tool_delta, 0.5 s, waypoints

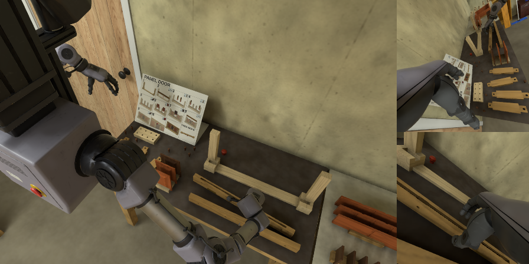R 256 1082 531, 1 100 2, 52 -2 85, 52, tips 15 14 124, 24 80 125, 5 81 125, -11 40 66, -27 37 60. L -425 767 926, -1 100 0, -100 -1 -5, 96, tips 15 12 123, 26 -105 124, 5 -106 125, -16 -106 122, -40 -102 103. Base. Camera 1141, 2 74 67, 100 -2 0

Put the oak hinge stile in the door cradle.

R499499518500500500501t500500500i500500500m500499500r500500500l500500500
